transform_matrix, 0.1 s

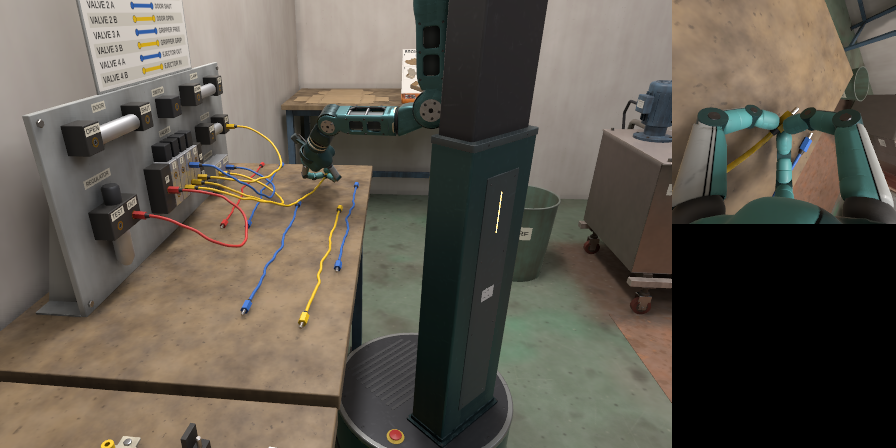R 386 49 839, 36 -55 -75, -52 -79 33, 10, tips 0 -15 136, 7 4 133, -14 8 136. Base. Camera -690 864 1290, 71 -56 -42, -62 -78 -2
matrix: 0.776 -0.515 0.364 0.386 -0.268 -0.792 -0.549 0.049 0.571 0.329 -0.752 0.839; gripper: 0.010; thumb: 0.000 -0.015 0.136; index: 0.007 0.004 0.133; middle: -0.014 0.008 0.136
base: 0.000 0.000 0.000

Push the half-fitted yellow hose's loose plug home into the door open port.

matrix: 0.776 -0.515 0.364 0.386 -0.268 -0.791 -0.549 0.051 0.571 0.329 -0.752 0.842; gripper: 0.000; thumb: 0.000 -0.010 0.132; index: 0.008 0.003 0.133; middle: -0.009 0.002 0.131
